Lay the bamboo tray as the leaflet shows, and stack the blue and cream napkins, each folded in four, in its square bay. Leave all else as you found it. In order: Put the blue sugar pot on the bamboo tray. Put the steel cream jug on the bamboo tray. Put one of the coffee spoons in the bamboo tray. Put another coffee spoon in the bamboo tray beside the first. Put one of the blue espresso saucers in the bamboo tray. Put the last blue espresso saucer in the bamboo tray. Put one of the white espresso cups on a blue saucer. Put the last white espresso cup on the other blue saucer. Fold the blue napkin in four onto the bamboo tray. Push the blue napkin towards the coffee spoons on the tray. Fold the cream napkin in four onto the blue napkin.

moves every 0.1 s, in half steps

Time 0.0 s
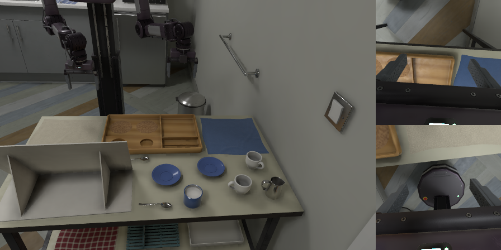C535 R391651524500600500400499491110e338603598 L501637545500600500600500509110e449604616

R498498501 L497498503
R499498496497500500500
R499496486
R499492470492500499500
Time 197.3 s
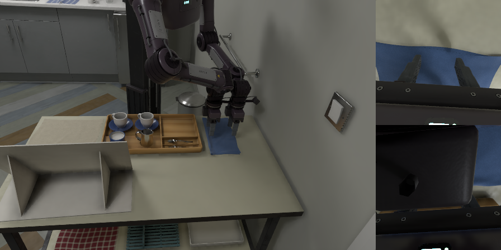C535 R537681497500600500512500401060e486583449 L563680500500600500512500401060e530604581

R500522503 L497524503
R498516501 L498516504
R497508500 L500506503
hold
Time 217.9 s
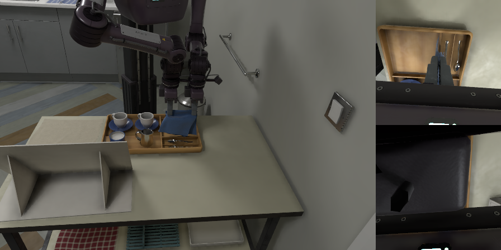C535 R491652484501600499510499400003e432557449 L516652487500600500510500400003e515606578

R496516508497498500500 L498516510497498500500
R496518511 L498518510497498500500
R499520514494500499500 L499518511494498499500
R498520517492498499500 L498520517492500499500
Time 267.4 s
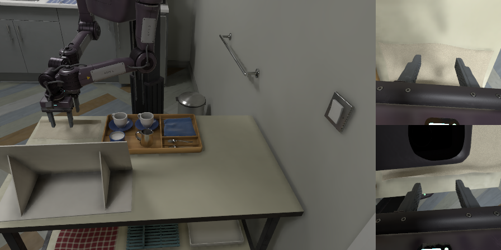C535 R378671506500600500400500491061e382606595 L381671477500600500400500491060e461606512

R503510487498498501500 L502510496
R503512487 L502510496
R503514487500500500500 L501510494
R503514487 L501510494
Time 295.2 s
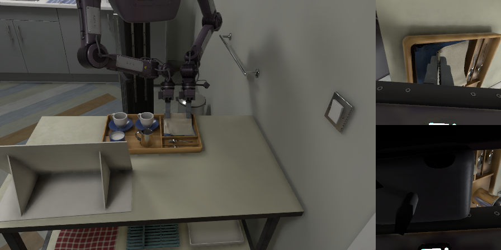C535 R488676512506587451510450414003e417598494 L512676515505587452510451413003e536590619

R498510510497500500500 L496508508
R496508508 L496506508497500500500
R497506505497500500500 L496506508
R498506507 L497504505497500500500
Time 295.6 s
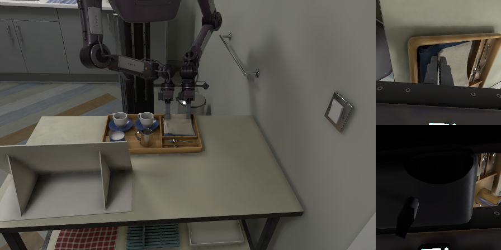C535 R488679514506586449510449415003e418599496 L512678517506586450510450414003e536590620

L497502503
R497502503 L497502503
hold
hold
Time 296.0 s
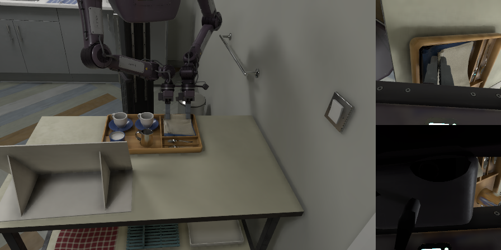C535 R488679514506586449510449415003e419599496 L512679517506586449510449415003e536590620

hold
hold
hold
R494500499 L496498498
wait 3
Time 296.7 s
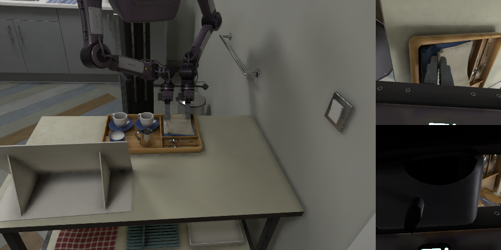C535 R487679514506586449510449415003e418599496 L511679517505586449510449415003e536590620

R498498501497500500522 L500498500500500500521
Le491502502
R498500501500500500500
L496500501
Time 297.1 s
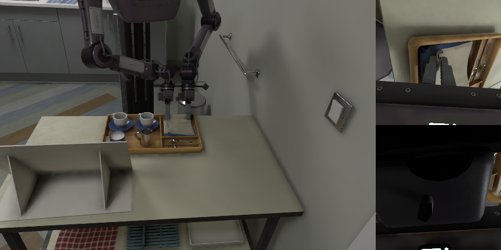C535 R488679514506585448510448415003e419599496 L512678517505586449510449415015e535590620

hold
R497498500
hold
hold
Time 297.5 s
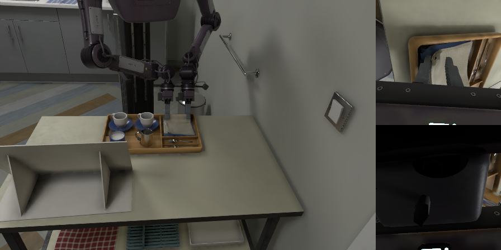C535 R487679514506585448510448415003e419599496 L511679517505586449510449415024e535590620

hold
hold
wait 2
R497498503 L500498503
R497496505 L499496506
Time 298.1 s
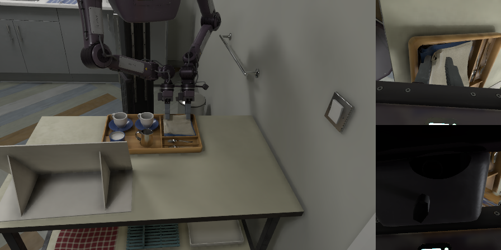C535 R487679514506585448510448415025e419599496 L512679517505586449510449415024e535590620

R495492507 L499492508
R495490509 L498490510
R496488511 L497486513
R497484515 L497484515
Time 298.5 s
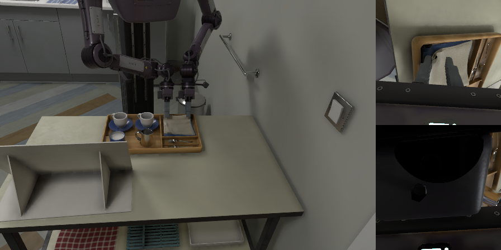C535 R487678516506585448510448415025e420598495 L512677519505586449510449415024e536588622

R497480518503500500500 L497482518503500500500
R497480518507500499500 L497482518507500499500
R495480517511500501500 L495480517511500501500
R496478511515500503500 L496478511514498501500
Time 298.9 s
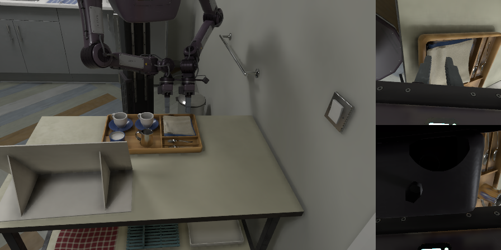C535 R487673520506588453510453413025e419598494 L511672523505588454510453412024e538586624

R497476505520500502500 L497476505518500501500
R497476503521500501500 L497474503523500502500
R497476500520500502500 L497474500523500502500
R499476498520500502500 L497476500521500504500
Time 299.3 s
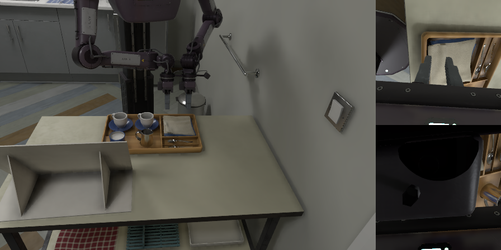C535 R486668520504594467511467406025e408600499 L511667524504595468511468406024e536588623

R500476497520500502500 L497476497520500502500
R498478494517500502500 L498476494517500502500
R498480491513500500500 L498480488514500501500
R500484487510500500500 L497484487511500501500
